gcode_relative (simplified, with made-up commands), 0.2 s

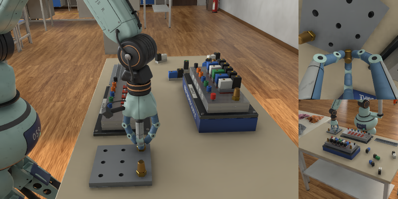R 405 -196 864, 0 0 -100, 10 100 0, 18, tips 0 -17 146, 15 9 147, -15 8 146. Base. Camera 381 -812 1294, 7 89 -44, 100 -9 -2

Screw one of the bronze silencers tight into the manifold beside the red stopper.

G91 G1 X0.0 Y0.0 Z0.0 A0.0 B0.0 C0.0 S0.8
M100 (thumb) 0.0 -0.5 0.2
M100 (index) -1.4 -1.0 0.0
M100 (middle) 2.3 -1.2 0.0
